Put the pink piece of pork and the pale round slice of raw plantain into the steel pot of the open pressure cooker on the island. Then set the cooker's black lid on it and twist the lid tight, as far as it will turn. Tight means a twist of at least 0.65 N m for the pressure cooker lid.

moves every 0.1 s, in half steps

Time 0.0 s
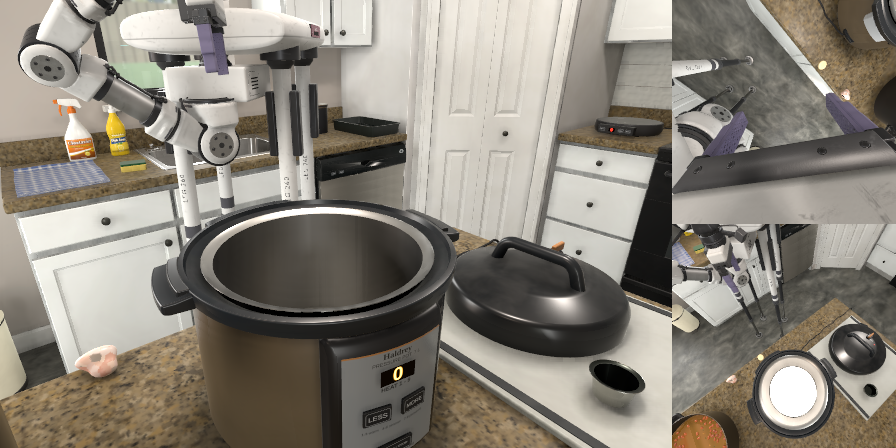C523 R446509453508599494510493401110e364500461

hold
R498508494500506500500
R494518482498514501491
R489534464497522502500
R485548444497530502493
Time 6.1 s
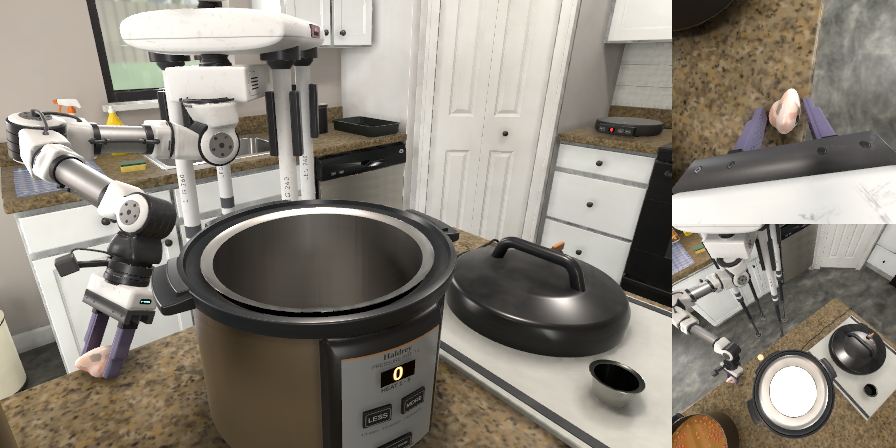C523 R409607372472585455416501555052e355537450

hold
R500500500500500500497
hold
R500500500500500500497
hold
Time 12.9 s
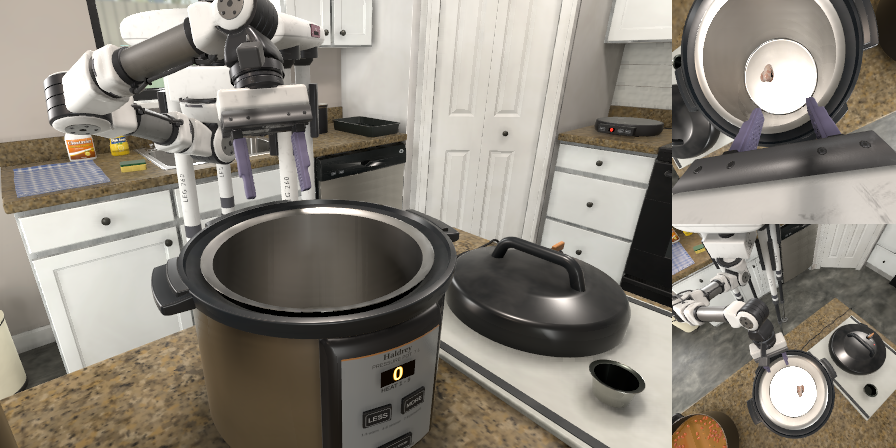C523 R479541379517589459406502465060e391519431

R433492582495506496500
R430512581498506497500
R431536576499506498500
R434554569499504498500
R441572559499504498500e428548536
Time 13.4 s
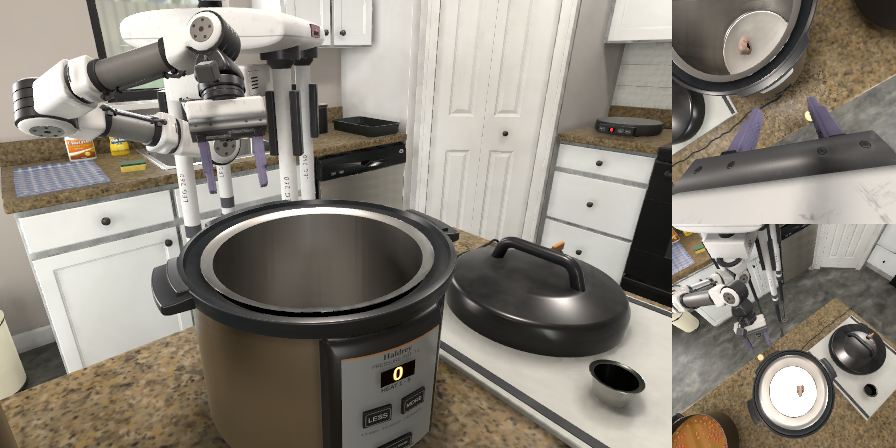C523 R461549400517587455405503470063e368522443

R447584550500504500500e438552534
R453592541501504502500e446554531
R459598532500504503500e455548530
R466602524500504503500e461550525
R470606516500504503500
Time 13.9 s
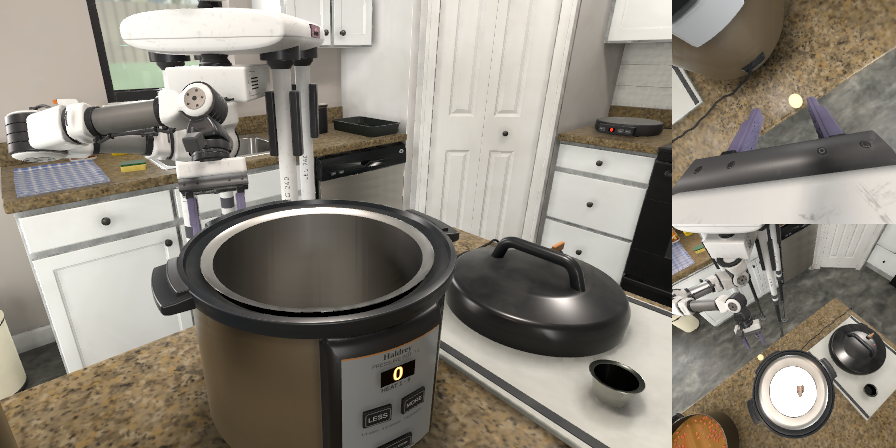C523 R449575409514587453404501473063e354536451

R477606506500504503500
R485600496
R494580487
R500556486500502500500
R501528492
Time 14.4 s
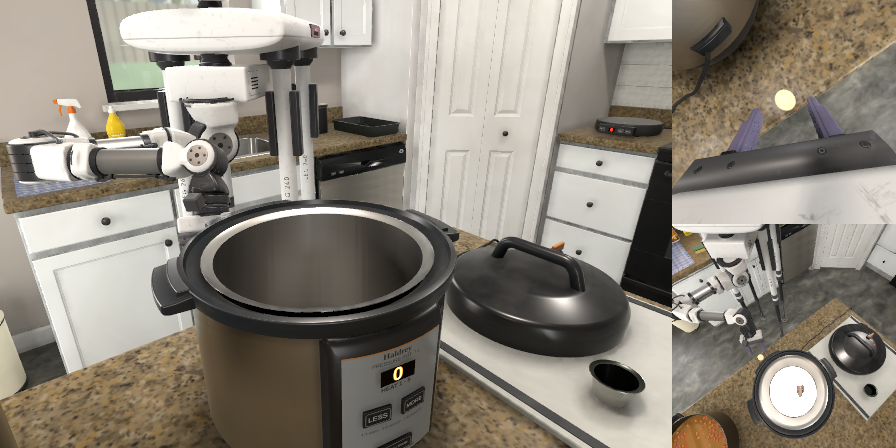C523 R446597407512587453403500476063e351548453

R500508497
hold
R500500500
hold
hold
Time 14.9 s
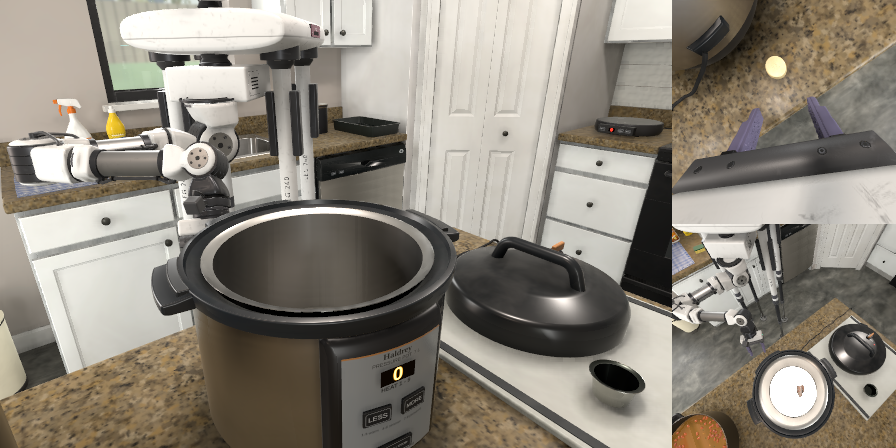C523 R447597407512587453403500476063e351549453

R502508486497496500500
R506516471497494500500
R510526456496492498500
R515532448492488496491
R517534448490488497500
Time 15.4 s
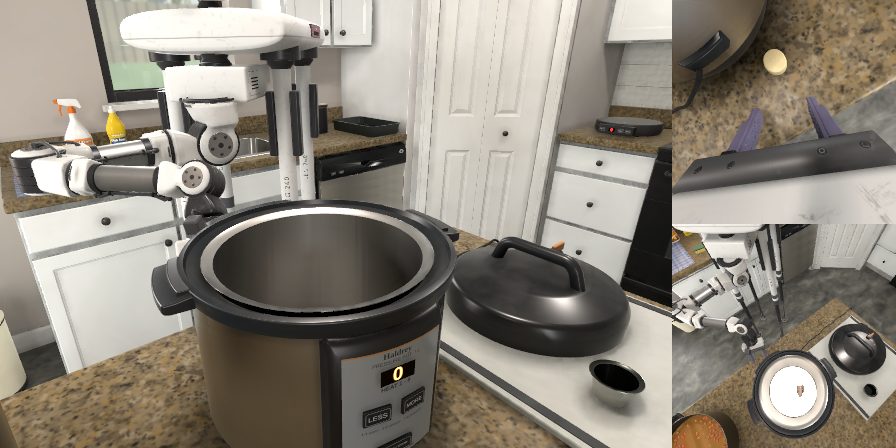C523 R449604397517585450405501468063e352553452

R518530453492490499487
R517524461493490497500
R514518471494492499500
R507508485
R502502496
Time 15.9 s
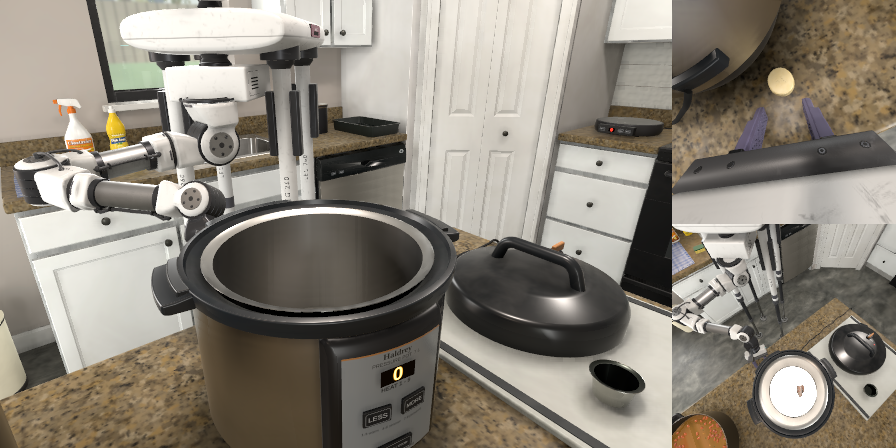C523 R452608389521582447407499462050e355557449

R500502500499500498500
R500502500499500498482
hold
hold
hold
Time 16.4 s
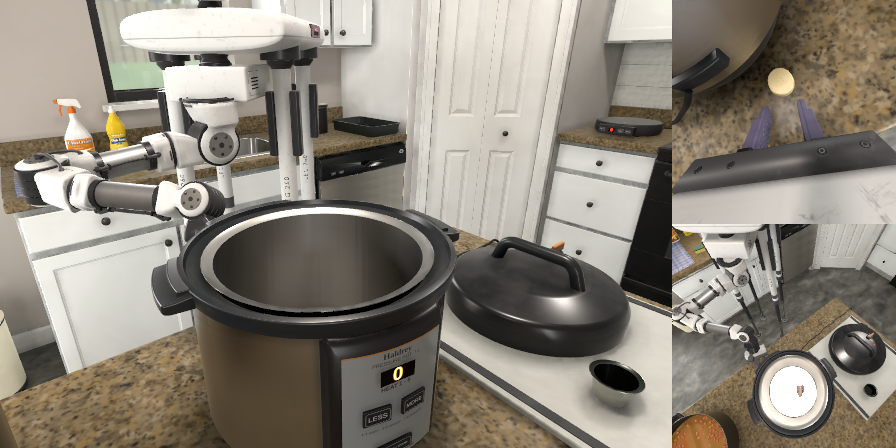C523 R452608389521582447407500462032e354557449

hold
hold
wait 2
R500498493502490499524
R500494486502478499500
R497492482499474498500
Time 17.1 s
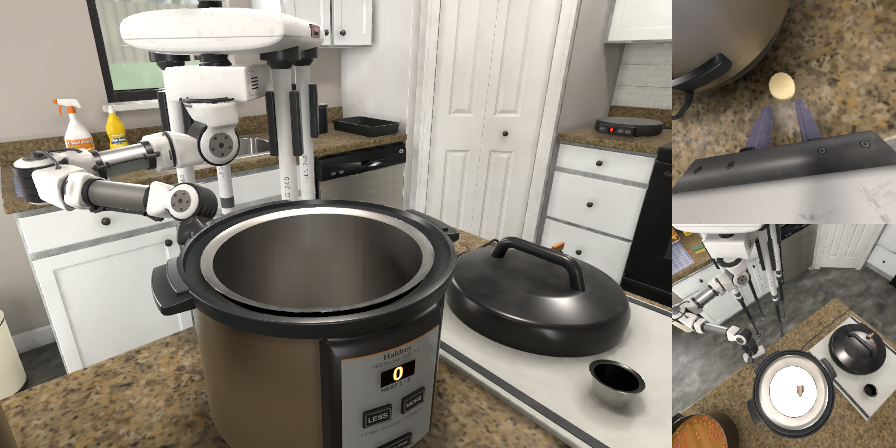C523 R452607387527582450412500453037e353557451

R496492483499474498500
R497492485499474498500
R500492483497474500500
R507500483496480498500
R514508482498484497494
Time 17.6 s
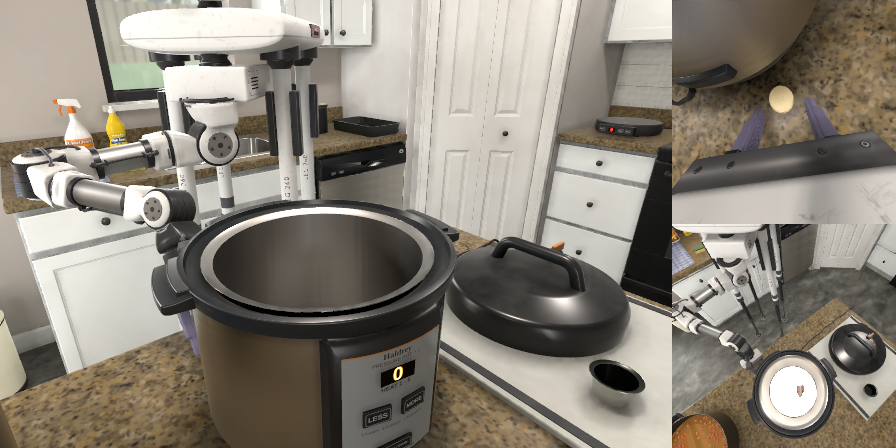C523 R453606382539581455424500435056e351555453

R519512482499488498500
R520514483500490500500
R514508488499494498500
R500500500500500500500
hold
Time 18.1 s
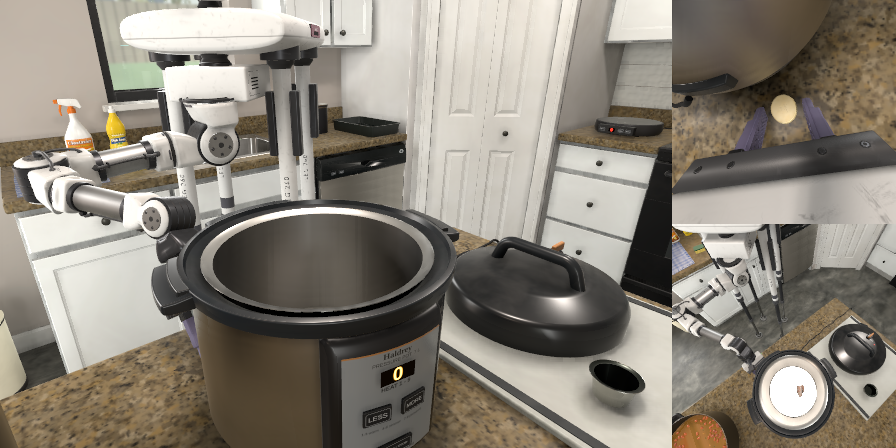C523 R455608380541580457428500431050e353557451

hold
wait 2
R504500495
R507500493500500500481
hold
hold
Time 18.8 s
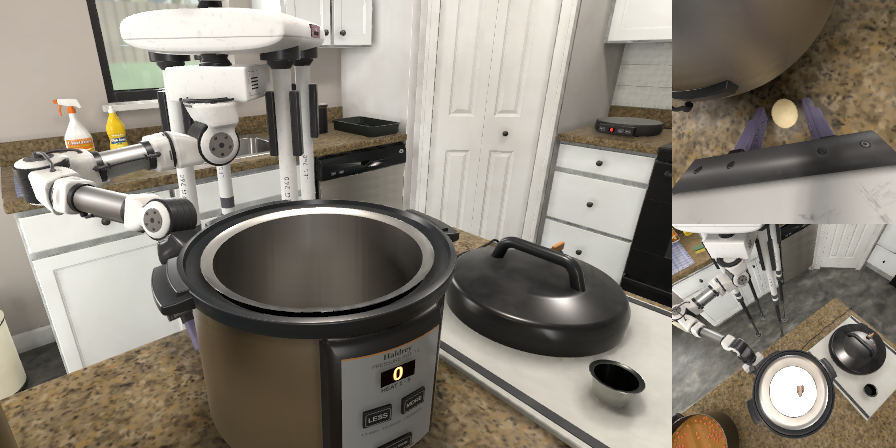C523 R456608379541580457428500431050e354557450

hold
hold
hold
hold
hold
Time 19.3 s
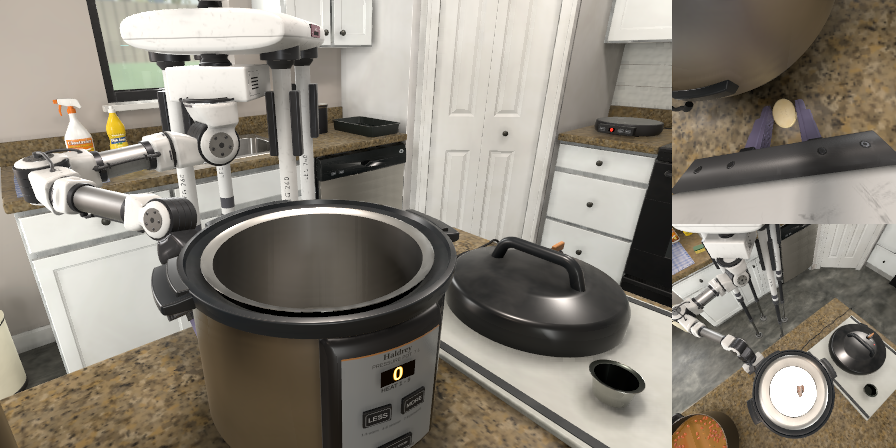C523 R456608379541580457428500431032e354557450

R492480506
R483458510
R473432514500502503500
R468416518499506506500
R473406517499510508500
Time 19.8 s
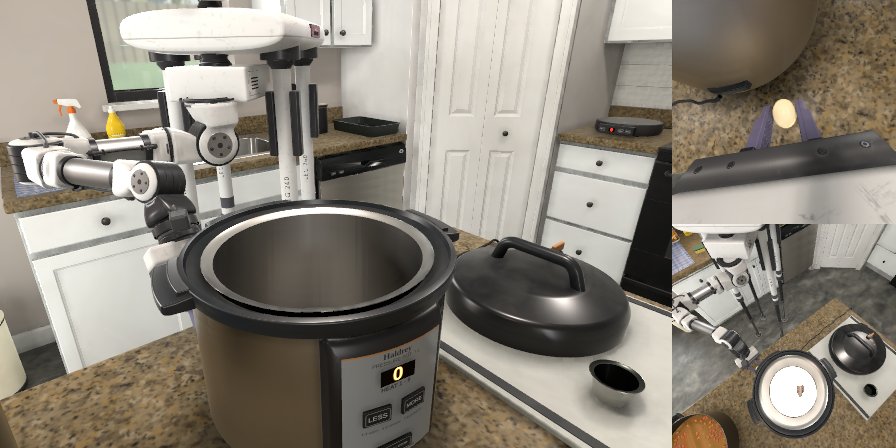C523 R450592383538581455425498433032e350548454

R479402515500512510500
R485400510503512510500
R489398505501512509500
R494398502500512507500
R497400500502512503500
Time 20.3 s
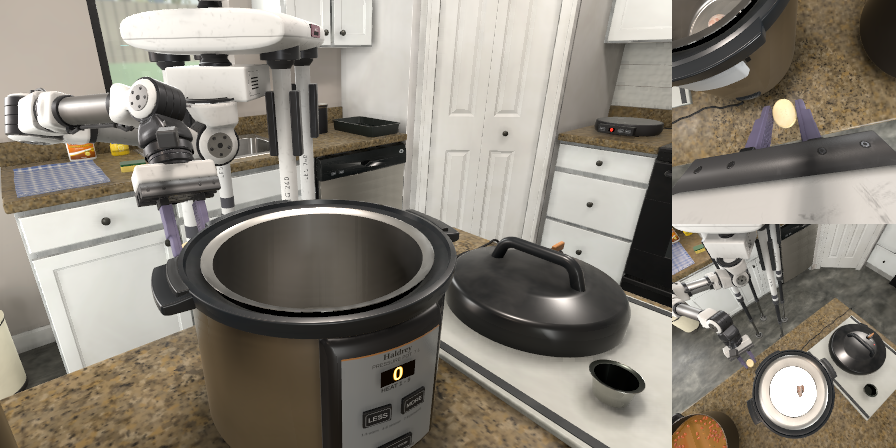C523 R447564385526584452419492442032e352529456

R505400494504510502500
R515404487504508502500
R533414477503510500500e551464464
R549428465504512499500e567480445
R565452454506512498500e582498429
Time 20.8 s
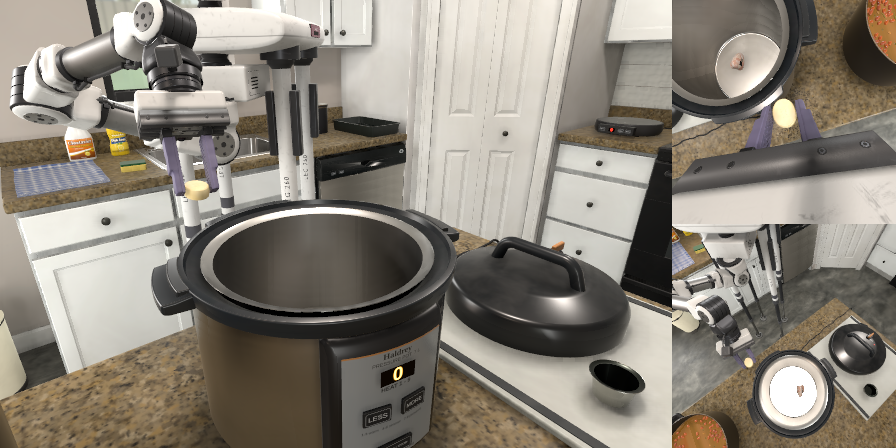C523 R455541379521586453413494450032e364517448

R578474447508510497500e592512425
R585498447509510499500
R587512446509508499500
R583520448506506498500
R579526452504504499500
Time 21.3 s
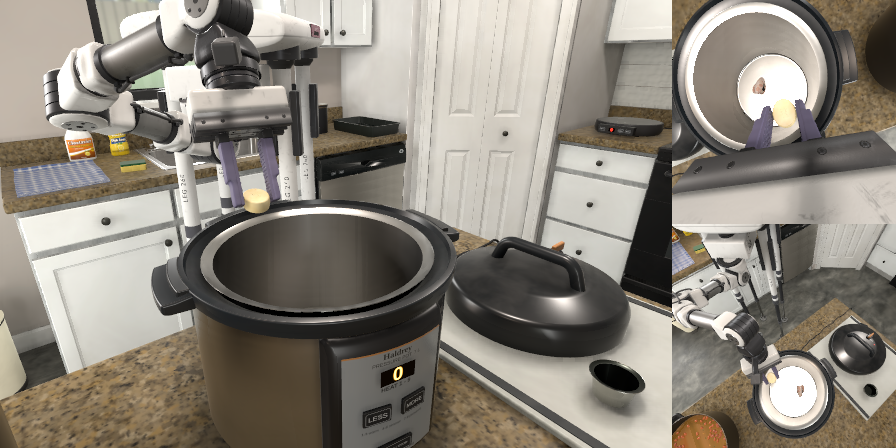C523 R478541364519589459410500457032e390518432

R563526461
R545520473
R521510485
R507504495499500498500
hold
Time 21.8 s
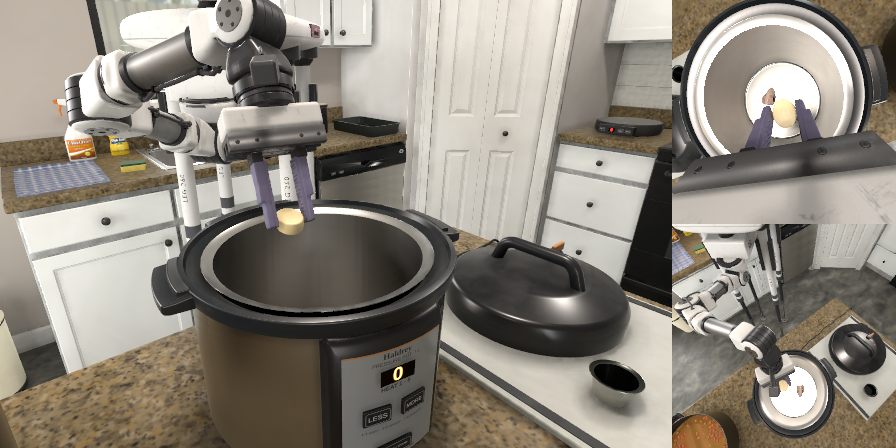C523 R486544359520589459410500457032e401519428

hold
R498524497505500504500
R497554495511500509500
R496584491516502516500
R496602488518502519500
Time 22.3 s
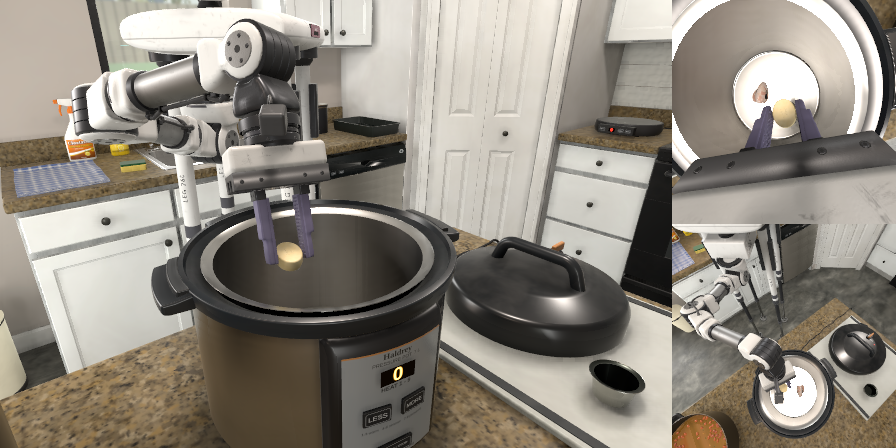C523 R485558358512594467409497458032e404523426

R498612487519502516500
R500610486515502514500
R498602484511500512500
R500590483507500507500
R501568487
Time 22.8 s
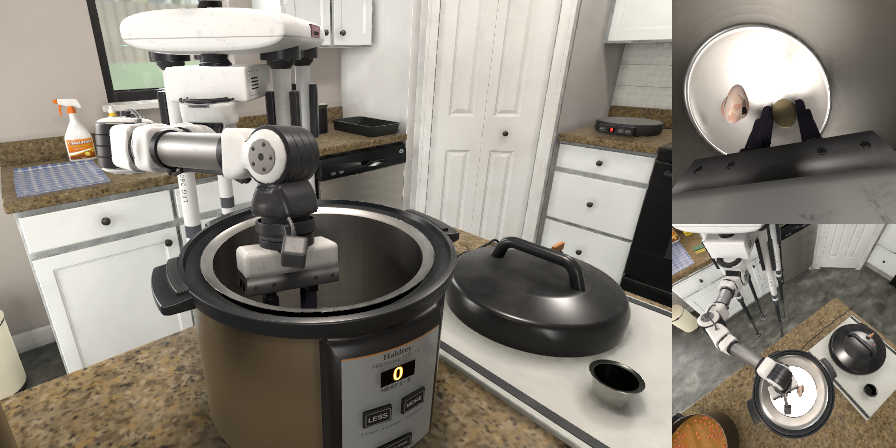C523 R485585353502598479410492458032e413535421

R501546492501500502514
R499522496
hold
R500500500
hold
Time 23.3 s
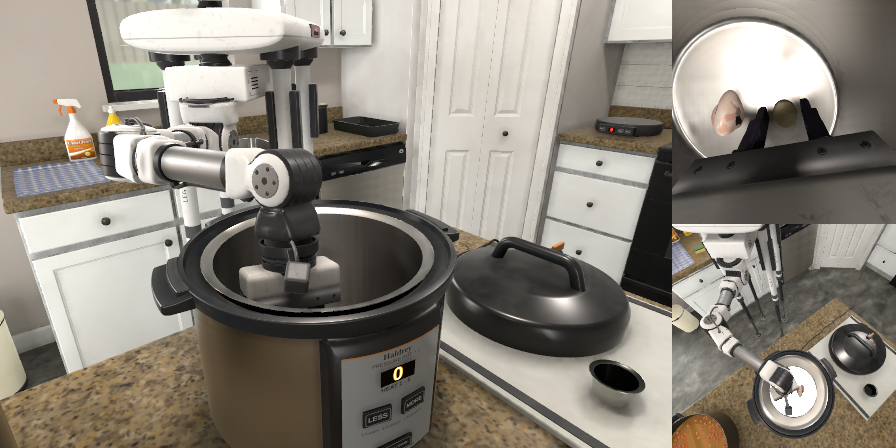C523 R485589352501598479410492458046e414538421

hold
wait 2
R501474504
R503446510499500498500
R509420516498500497500
R518404519497498495500
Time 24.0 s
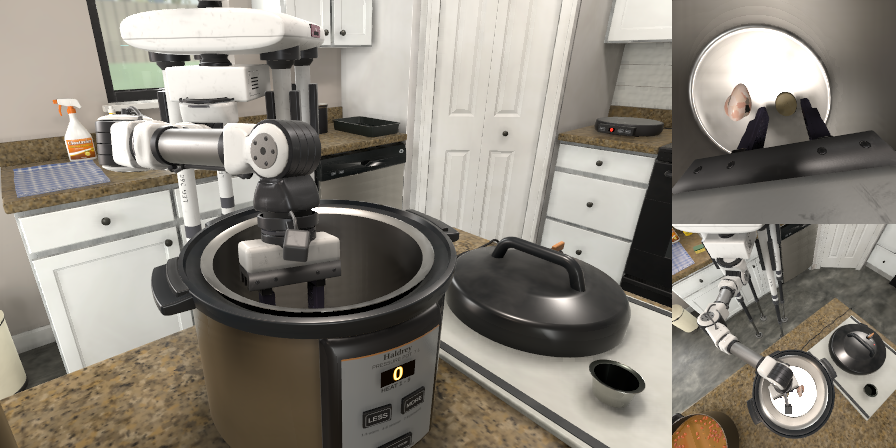C523 R486579354502597478409493458046e413533422

R534398520494498495500e516458508
R544400520493498493503
R555404520491496491500
R565410523490496490504
R575420526487496489500
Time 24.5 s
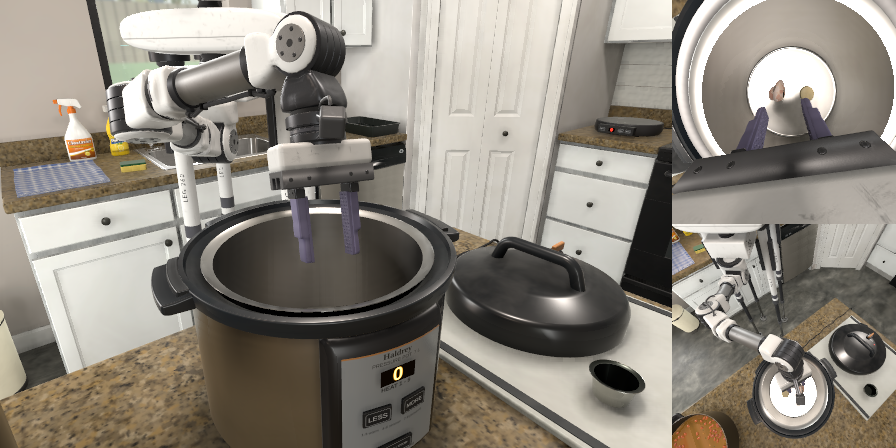C523 R499552360510595471410496456050e420521424

R583428527486496488500
R589438532487494485500
R592452543488494486504
R593472555489494488500
R589488564492494489500e537506503
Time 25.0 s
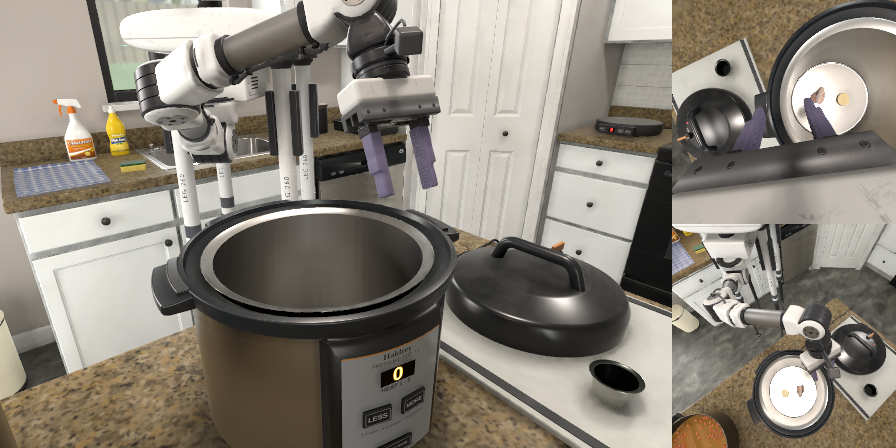C523 R523537371523589461413501451054e431515427

R584506570496492491500e534514500
R579522577497492492500e532514500
R577532578497490492500
R576536576494488492503
R572540574494492495500
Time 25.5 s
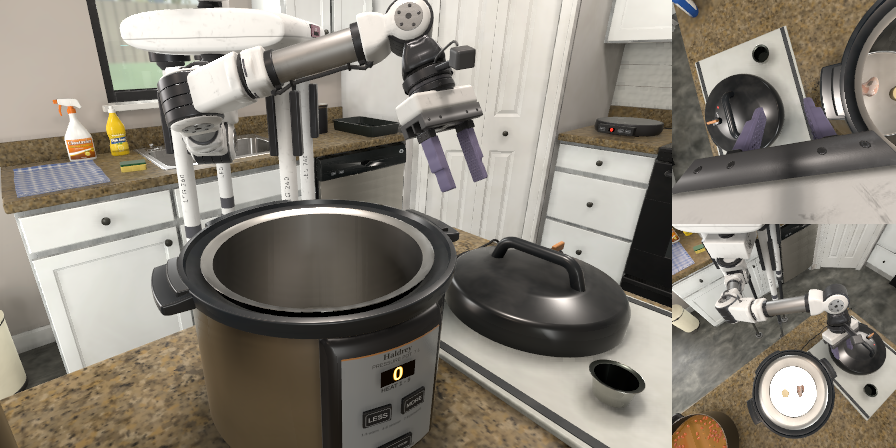C523 R545543391533585459417505444054e440519427

R572542574493494497500
R574544573492496499500
R574546570492498499500
R574552563492498499500
R573558558493498500500
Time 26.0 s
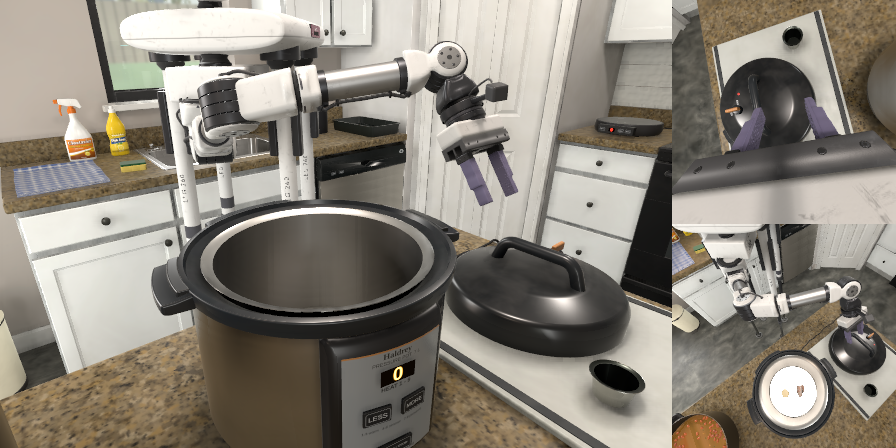C523 R566556409536581454419502441057e456522431

R571564545494498499500
R567568529494498499500
R552562507
R533548494
R513524491
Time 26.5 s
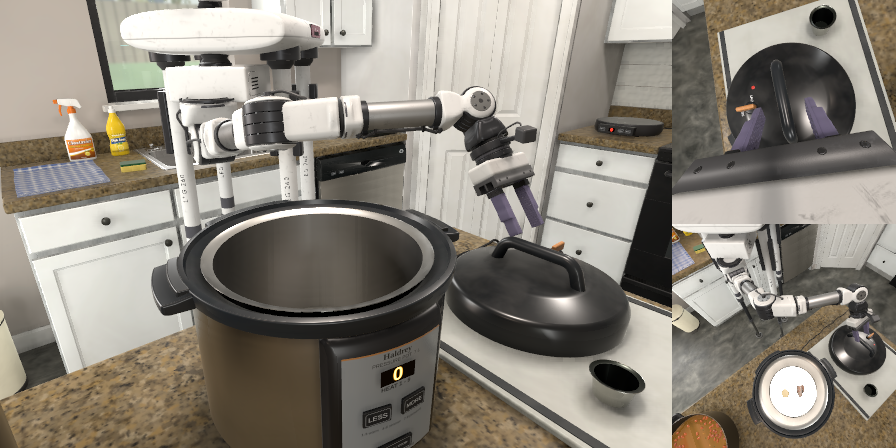C523 R581572415536580452420500440057e470530437

R502506496
hold
R500500500
R502502499
R505512494
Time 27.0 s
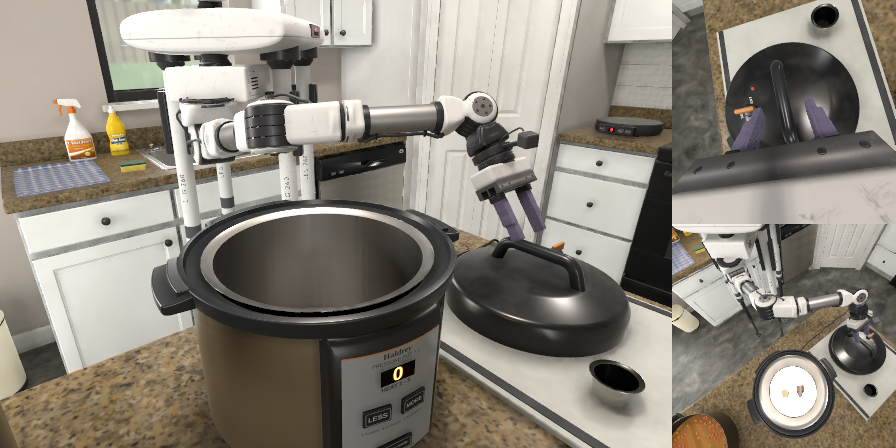C523 R582573414536580452420500440057e470531437

R512524486
R518536480
R518542477
R515534480
R512524486498498501500
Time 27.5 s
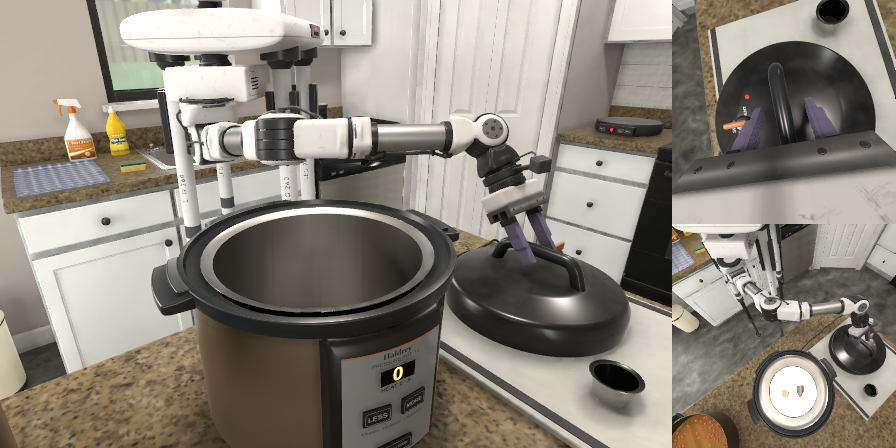C523 R586582409536580452420500440057e474537438

R507514493
R503504498500500500500
R500500500
R500500500500500500460
R500500500500500500460
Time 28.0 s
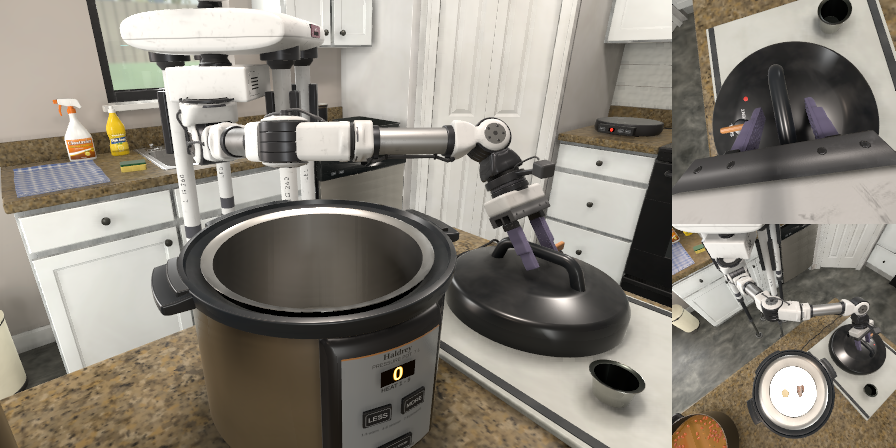C523 R587583408536580452420500440055e475538439

R500500500500500500460
R500500500500500500460
R500500500500500500466
hold
hold
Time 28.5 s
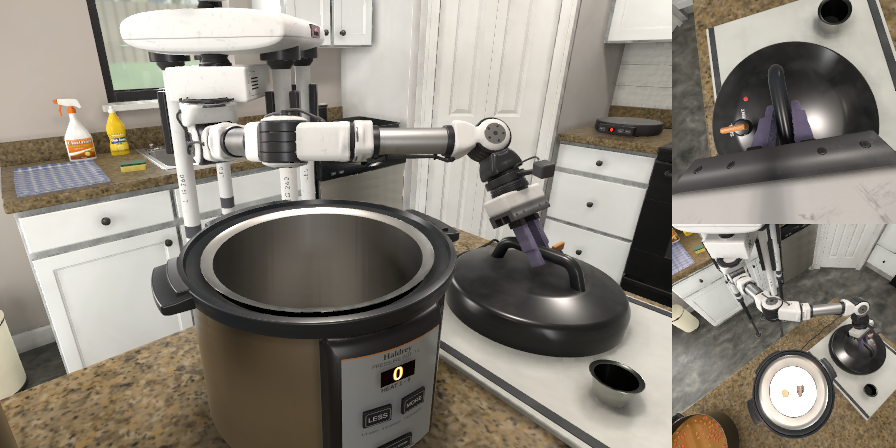C523 R587583408536580452420500440021e475538439

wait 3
R498476501
R497450500
R494410495
R485384496
R478378493
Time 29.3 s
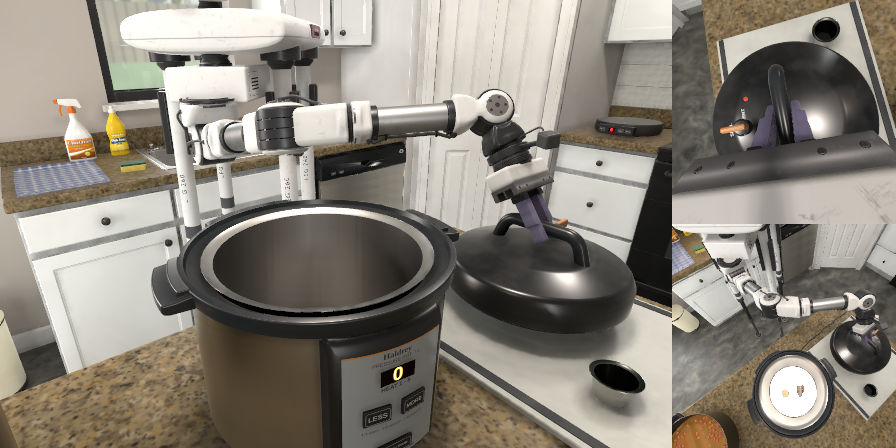C523 R585568407536580452420500440021e474531440

R476386490
R474390487
R469388488
R465390485
R461394483
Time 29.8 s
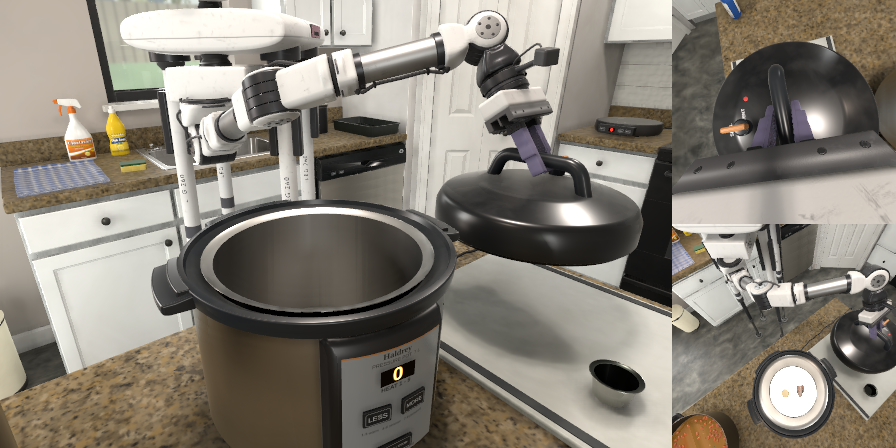C523 R577539404536580452420500439021e470517441

R454402476e478478496
R445408470e474492487
R431426461e459494477
R419442452
R413462446
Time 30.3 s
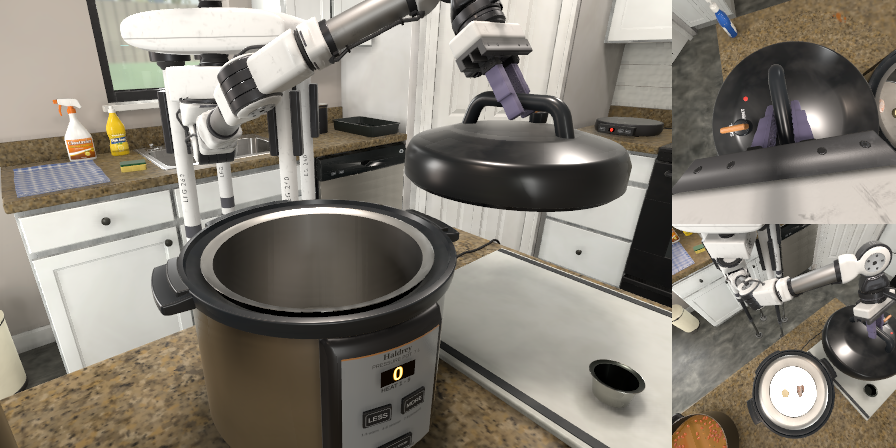C523 R561518396536580452421499439021e460513437

R409474444
R408486443
R408492443
R408498443
R407500445
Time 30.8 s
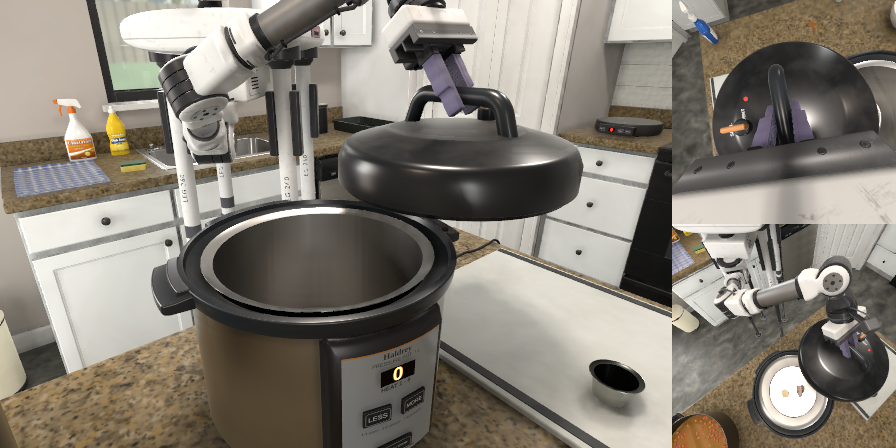C523 R536517380536580452421499439021e438514429

R407500445
R408500443
R409504444
R407506445499502498500
R410508449e435530492
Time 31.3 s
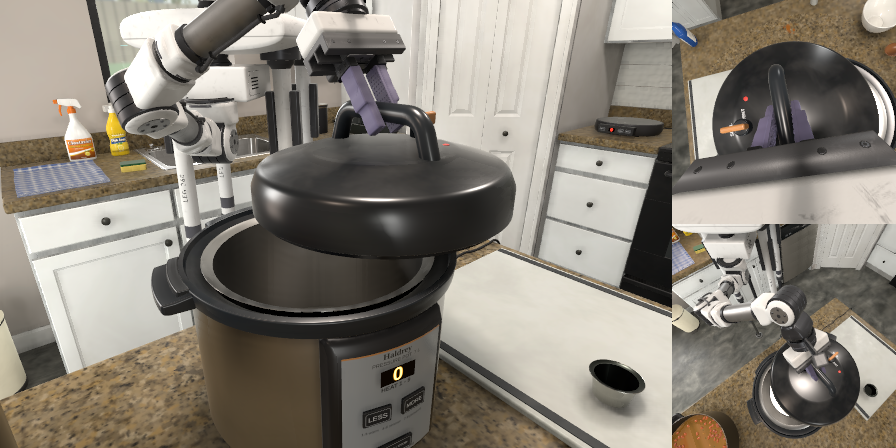C523 R511519364536580451420499439021e418518426

R417512451e447528494
R437512463
R457508477
R477500492
hold
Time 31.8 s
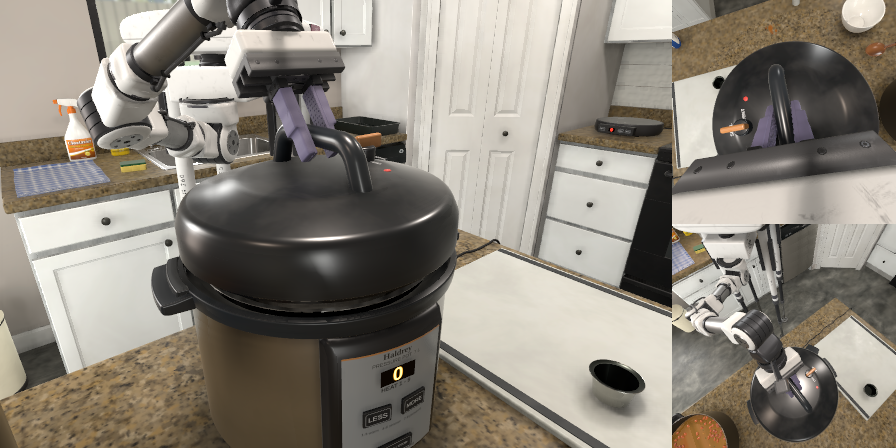C523 R496523355536580451420499440021e408524425

R500492503
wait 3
R498492504
R499490506
hold
hold
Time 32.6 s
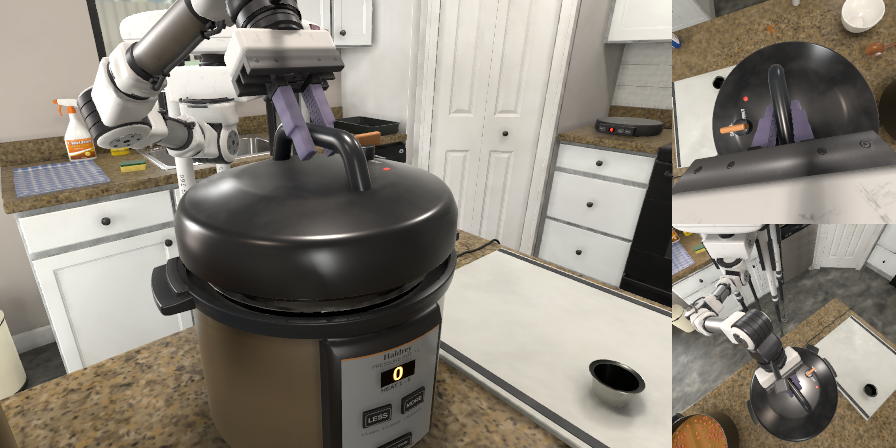C523 R496523356536580451420499440021e408523425

hold
R498502504
R498510504
R498510504
R500508503
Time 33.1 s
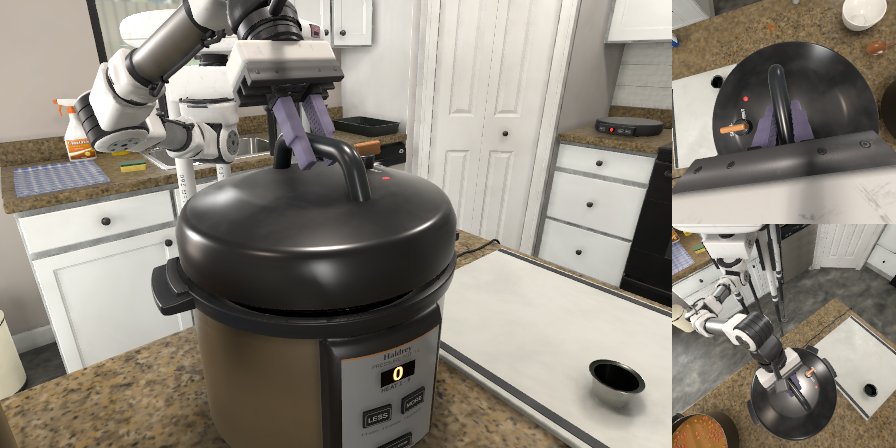C523 R496526356536579451420499440021e407525424

R500506503
R500504503
R498500504
R498500504501500502500
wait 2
R497500502501508502500
R497500502501518502500
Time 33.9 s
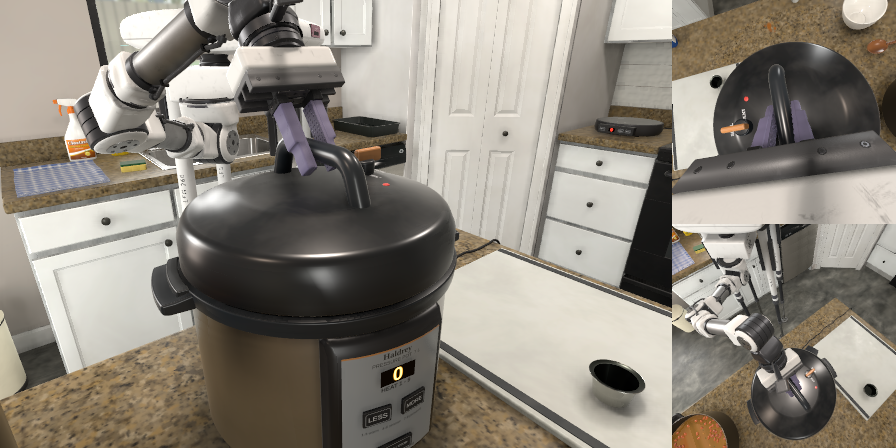C523 R496527355535579450419499442021e407525424

R497500502501526502500
R496500501501530502500
R496500501501532502500
R496500501501534502500
R496500501501534502500
